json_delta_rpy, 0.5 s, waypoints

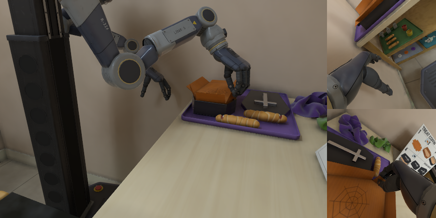R 522 17 884, 3 -2 -100, 91 -41 4, 0, tips 16 44 122, 21 55 125, 4 54 125, -12 55 120, -27 58 109. L 209 260 762, 0 0 -100, -100 9 0, 96, tips 15 12 123, 21 -106 124, 4 -106 125, -13 -107 122, -28 -104 102. Base. Camera 423 -705 1102, -16 91 -38, 98 18 2

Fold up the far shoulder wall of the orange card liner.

{"right": {"position": {"x": -0.4, "y": -0.3, "z": -2.4}, "thumb": {"thumb_x": -0.4, "thumb_y": 12.4, "thumb_z": -5.3}, "index": {"index_x": -1.1, "index_y": -13.6, "index_z": -5.9}, "middle": {"middle_x": 0.3, "middle_y": -5.3, "middle_z": -2.5}, "ring": {"ring_x": 0.1, "ring_y": -0.6, "ring_z": -0.3}, "little": {"little_x": 0.0, "little_y": -0.1, "little_z": 0.0}}, "base": {"forward": 0.2, "left": -0.1, "turn_left": 0.0}}
